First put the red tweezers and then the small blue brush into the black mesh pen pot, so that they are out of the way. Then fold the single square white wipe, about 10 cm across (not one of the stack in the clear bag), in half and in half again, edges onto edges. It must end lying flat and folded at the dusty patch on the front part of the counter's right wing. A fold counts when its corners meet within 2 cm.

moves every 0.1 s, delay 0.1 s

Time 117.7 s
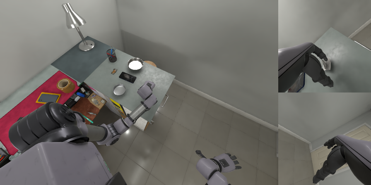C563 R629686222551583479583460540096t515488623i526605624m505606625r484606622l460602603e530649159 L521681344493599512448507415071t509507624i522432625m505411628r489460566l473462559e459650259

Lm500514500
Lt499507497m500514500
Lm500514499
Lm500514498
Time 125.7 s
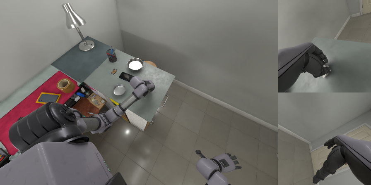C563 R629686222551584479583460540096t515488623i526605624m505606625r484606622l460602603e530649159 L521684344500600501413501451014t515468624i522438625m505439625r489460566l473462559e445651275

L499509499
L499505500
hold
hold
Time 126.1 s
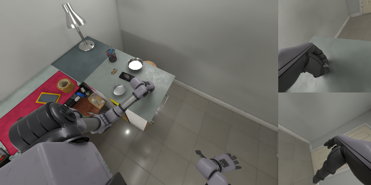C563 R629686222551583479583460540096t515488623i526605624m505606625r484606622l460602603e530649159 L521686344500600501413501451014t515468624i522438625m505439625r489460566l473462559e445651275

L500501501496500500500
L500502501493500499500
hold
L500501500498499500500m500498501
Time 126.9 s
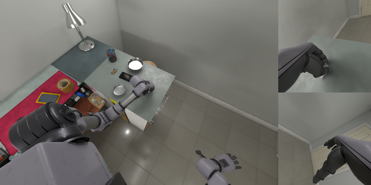C563 R629686222551583479583460540096t515488623i526605624m505606625r484606622l460602603e530649159 L521686344501600494413498451013t515468624i522438625m505440624r489460566l473462559e445650278

hold
Lm500497502
Lm500496502
hold
Lt500498500i500502500m500499502
L497503497500500499500t500495500i500505500m500503501
L495503495m500504501
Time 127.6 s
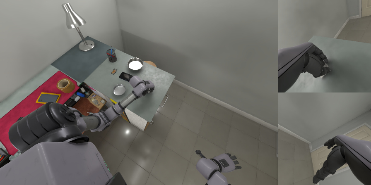C563 R629686222551583479583460540096t515488623i526605624m505606625r484606622l460602603e530649159 L521686344502600496413500451013t515467624i522439625m505440625r489460566l473462559e444650277

L493503494t500495500i499506500m500504500
L494503495t500496500i499506500m500504501
L496503496t500496500i499506500m500504501
L498503498500500500500t500496500i499506499m500504500
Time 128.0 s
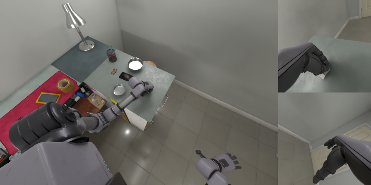C563 R629686222551584479583460540096t515488623i526605624m505606625r484606622l460602603e530649159 L519686343503600496413501451001t515461624i521445626m505446625r489460566l473462559e441651276

Lt500495500i499506499m500504501
Lt500494500m500504501
Lt500494500
Lt500494498m500501499
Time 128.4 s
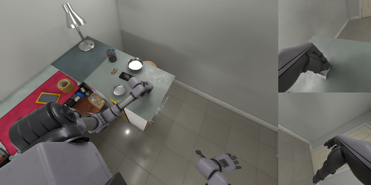C563 R629686222551583479583460540096t515488623i526605624m505606625r484606622l460602603e530649159 L519686343504600496413501451000t515459625i521449626m505452625r489460566l473462559e441651276

Lt501485494i499509496m500505497r500500498l500500499
Lt502478491i499514495m500509495r500500497l500500497
Lt503476490i499515494m500510495
Lr500500497
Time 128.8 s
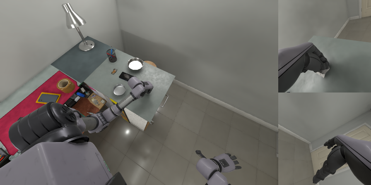C563 R629686222551584479583460540096t515488623i526605624m505606625r484606622l460602603e530649159 L519686342503600496413501451000t515457625i521449626m505454624r489460564l473462558e441651276

Lr500500497l500500498
L499501499l500500498
L499499499r500500497l500500498
L500498499l500499498
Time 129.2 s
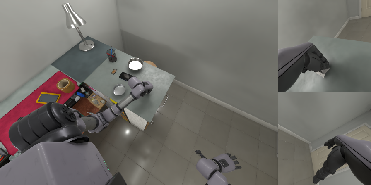C563 R629686222551583479583460540096t515488623i526605624m505606625r484606622l460602603e530649159 L519686342503600496413501451000t515456625i521449626m505455624r489460561l473462555e441651276

Lr500499497l500499498
Ll500499498
L500499500r500499498l500499498
Lr500499499
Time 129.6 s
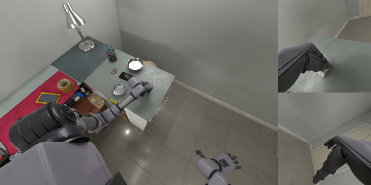C563 R629686222551583479583460540096t515488623i526605624m505606625r484606622l460602603e530649159 L519686342503600496413501451000t515456625i521449626m505455624r488459558l473461553e441651276

Lt502481492i499512495m500505496r500499500
L500499500t501494496i500502498m500496499r500501504l500501503
L500498500t500507499i501492500m500486501r500500507l501502506
L500497500t500511500i501489501m500485502r500500507
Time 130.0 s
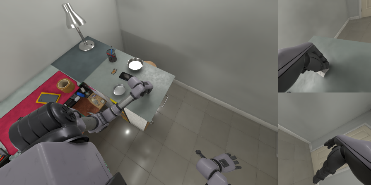C563 R629686222551583479583460540096t515488623i526605624m505606625r484606622l460602603e530649159 L519685342503600496413501451000t515457625i521448626m505454624r488459558l473461552e441651276

Li501491500m500488502r500501506l500501505
L500499500i500496500l500500503
hold
hold
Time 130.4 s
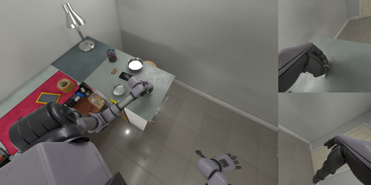C563 R629686222551583479583460540096t515488623i526605624m505606625r484606622l460602603e530649159 L519685342503600496413501451013t515467625i522438626m505439625r489460566l473463559e441651276

L500499500t500499500i500501500m500501500
L501493500t500503500i500498500m500498500
L501486500500501500500t500506500i501494500m500494500
L500486500500503500500
L500489501500507501500
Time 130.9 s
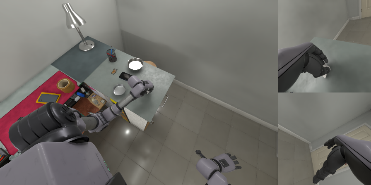C563 R629686222551583479583460540096t515488623i526605624m505606625r484606622l460602603e530649159 L519682342503600496413501451017t515469625i522437626m505437625r489460566l473463560e441650277

L499492503500513503500t500502500
L499492505501518504500
L498493505501521504500
L497493505501523504500
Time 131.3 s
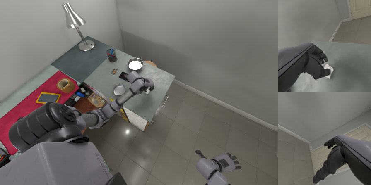C563 R629686222551583479583460540096t515488623i526605624m505606625r484606622l460602603e530649159 L518678343499600497406498467025t515473625i522433626m505433626r489460566l473463560e441649283

L497493505500523505500
L498493505500521505500
L499495504500517503500
L498497503500513502500
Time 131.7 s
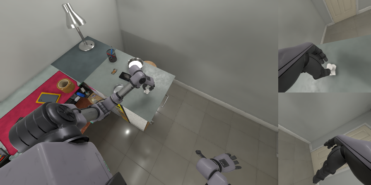C563 R629686222551583479583460540096t515488623i526605624m505606625r484606622l460602603e530649159 L517675345492600499400492498026t515473625i522433626m505433626r489460566l473463560e442645292

hold
L500499500500502501500
hold
hold
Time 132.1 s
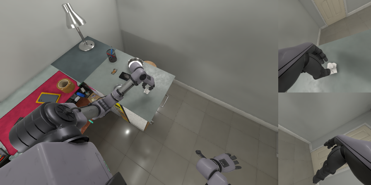C563 R629686222551583479583460540096t515488623i526605624m505606625r484606622l460602603e530649159 L516674346490599501401490510026t515473625i522433626m505433626r489460566l473463560e443644296

L491502502500508497500t500497500i500503500m500502500
L482505504499516495500t500494500i499507500m500506500
L477505505499519494500t500494500
L481506504499518495500t500497500i500503500m500503500
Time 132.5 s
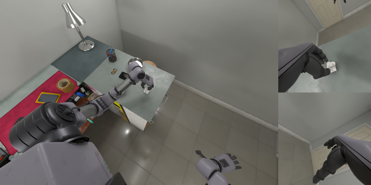C563 R629686222551584479583460540096t515488623i526605624m505606625r484606622l460602603e530649159 L513675347493600501403493521021t515471625i522436626m505435626r489460566l473463560e438642299

L490508502499512496500t500494499i500504499m500503499r500500499l500500499
L499509499t500499500i500501500m500502500r500499500l500499500
L506508497t500499500
L510506496i500499500l500500501
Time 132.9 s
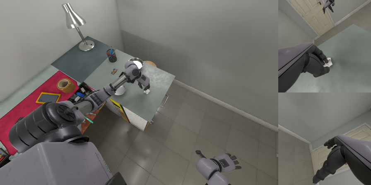C563 R629686222551584479583460540096t515488623i526605624m505606625r484606622l460602603e530649159 L509678348499600501408499538010t515465624i522441625m505440625r489460566l473463559e432640303

L512504495
L511504495
L510506496r500501500
L509508497
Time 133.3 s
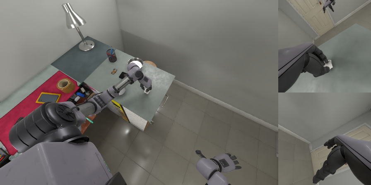C563 R629686222551583478583460540096t515488623i526605624m505606625r484606622l460602603e530649159 L513680346499600501408499538011t515466624i522440625m505440626r489459566l473462560e437642300

L507510497
L504510498
L502510499
L501510500
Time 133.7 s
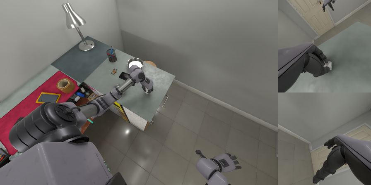C563 R629686222551583478583460540096t515488623i526605624m505606625r484606622l460602603e530649159 L516684344499600501408499538011t515466624i522440625m505440626r489460566l473462560e441643298

hold
hold
hold
L501503501m500499500
L504503503
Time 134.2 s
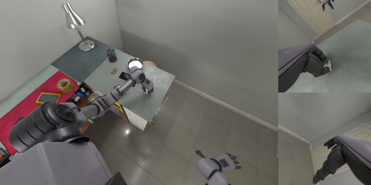C563 R629686222551583479583460540096t515488623i526605624m505606625r484606622l460602603e530649159 L517686344499600501408499538011t515467625i522440625m505441625r489460566l473462560e442643297

L506503505m500498501
L506503505
L505503504
Lt500499500i500499500
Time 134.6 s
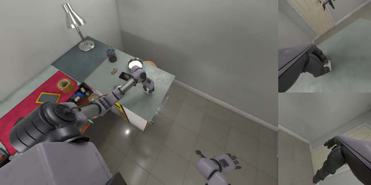C563 R629686222551583479583460540096t515488623i526605624m505606625r484606622l460602603e530649159 L519686346499600501408499538011t515466624i522441625m505441625r489460566l473462560e445643298

hold
Lm500498501
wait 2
L500500499
L499499499
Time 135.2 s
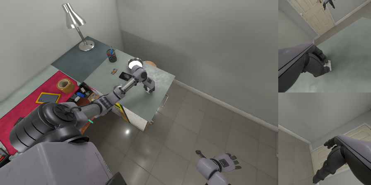C563 R629686222551584479583460540096t515488623i526605624m505606625r484606622l460602603e530649159 L520686347499600501408499538011t515466625i522440625m505440625r489460566l473462560e446643298

L499498499m500498501
L499495500m500499501
L500493500t500501500m500501500
L500491500
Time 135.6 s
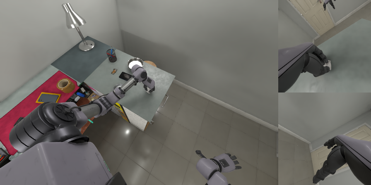C563 R629686222551584479583460540096t515488623i526605624m505606625r484606622l460602603e530649159 L520685347499600501408499538012t515466624i522440625m505438626r489460566l473462560e446643299

L499488500
L499485501
L498481502
L497479502
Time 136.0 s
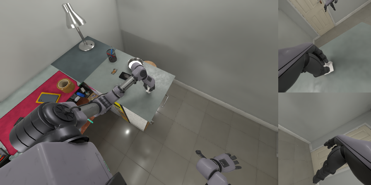C563 R629686222551584479583460540096t515488623i526605624m505606625r484606622l460602603e530649159 L519679347499600501408499538012t515466624i522440625m505440626r489460566l473462560e445642300

L496481503
L496485503
L497491502
hold
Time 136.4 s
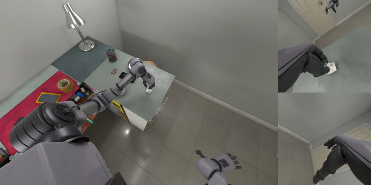C563 R629686222551584479583460540096t515488623i526605624m505606625r484606622l460602603e530649159 L518672348499600501408498538012t515466624i522440625m505440626r489460566l473462560e443640303

hold
hold
L502510501499505499500
L503519502499509498500
L504521502499509498500
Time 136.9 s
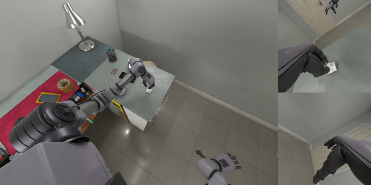C563 R629686222551583479583460540096t515488623i526605624m505606625r484606622l460602603e530649159 L518673348499600500409499541012t515466624i522440625m505440626r489460566l473462560e443640304

L503519501499508499500
L503516500
L504512498
L503511498
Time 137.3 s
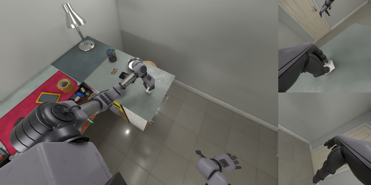C563 R629686222551583478583460540096t515488623i526605624m505606625r484606622l460602603e530649159 L519681349501600499414502551012t515466624i522440625m505440626r489460566l473462560e447639304

L503510498
L502510499
L502509499
L500506500
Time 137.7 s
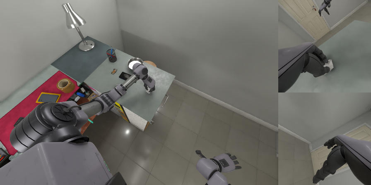C563 R629686222551583479583460540096t515488623i526605624m505606625r484606622l460602603e530649159 L521686348501600499414501550012t515466624i522440625m505440626r489460566l473462560e449640302

hold
L499504499
hold
Lt499499500i500501500m500502500
Lt500498500
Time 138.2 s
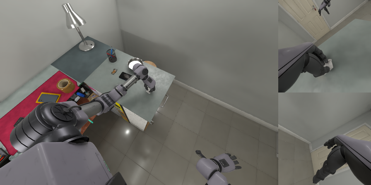C563 R629686222551584479583460540096t515488623i526605624m505606625r484606622l460602603e530649159 L521686348501600499414501550011t515466624i522440625m505440625r489460566l473462560e450640302

Lt500490497i500504499m500505498r500499498l500500498
Lt502483494i499508497m500508496r500500497
Lt502481493i499509497m500509496l500500497
Lr500500497
Lr500500497l500500498
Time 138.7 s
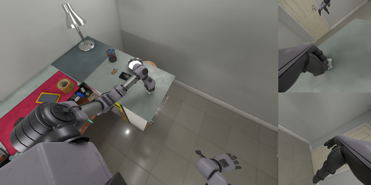C563 R629686222551584479583460540096t515488623i526605624m505606625r484606622l460602603e530649159 L521686348501600499414501550000t516455621i521445623m505447622r489460564l473462558e450640302

Lt501493497l500500498
Lt501494498r500500497l500500498
L499502499t501495499i500504499m500501500l500500498
L499501499t501500500i500502500m500498501r500499500l500499500
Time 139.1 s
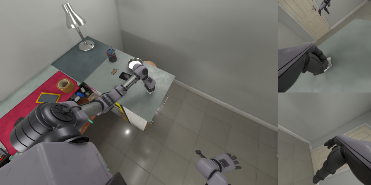C563 R629686222551583479583460540096t515488623i526605624m505606625r484606622l460602603e530649159 L521686348501600499414501550000t515453621i521445624m505449622r489460561l473462555e450640302

L499499499t500508502i500497500m500493502r500500504l500500503
L499498499t500513503i501494501m500490503r500501506l500500505
L499496500t499513503r500500506
L500495500r500500503
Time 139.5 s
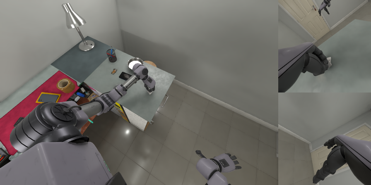C563 R629686222551583479583460540096t515488623i526605624m505606625r484606622l460602603e530649159 L521686348501600499414501550002t515459622i521443624m505443624r489460563l473462557e449640302

L500494500t500504501
hold
hold
hold
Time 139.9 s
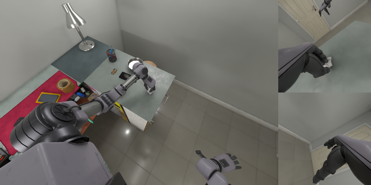C563 R629686222551583479583460540096t515488623i526605624m505606625r484606622l460602603e530649159 L521684348501600499414501550014t515468625i522439625m505439625r489460566l473462559e449640302

L500493500t500503500i500497500m500497500
L500486501t500506500i501494500m500494500
L498479503501497502500t500505500
L496477504502493503500
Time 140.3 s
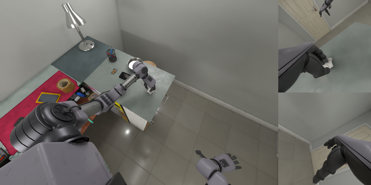C563 R629686222551583479583460540096t515488623i526605624m505606625r484606622l460602603e530649159 L521681348501600499414501550019t515470625i522436625m505436625r489460566l473462559e448640303

L495478504502492504500
L496482503501493504500
L498488502501496502500
hold
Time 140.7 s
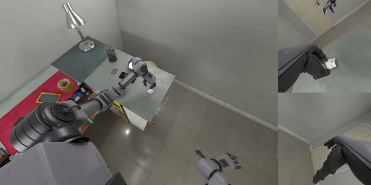C563 R629686222551584479583460540096t515488623i526605624m505606625r484606622l460602603e531649159 L519672350496600502409496541026t515473625i522433625m505433625r489460566l473462559e447639304

hold
hold
L506509502500496498500t500497500i500501500m500502500
L510517503500492497500t500493500i500505500m500505500
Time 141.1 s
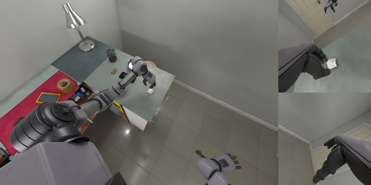C563 R629686222551583479583460540096t515488623i526605624m505606625r484606622l460602603e530649159 L518671350495600502409495540026t515473625i522433625m505433625r489460566l473462559e446639304

L512521502499490496500m500505500
L512520502500491496500i500505500m500505500
L509517502500493497500t500498499i500501499m500501499
L506513500t501492497i500504499m500504498r500500499l500500499
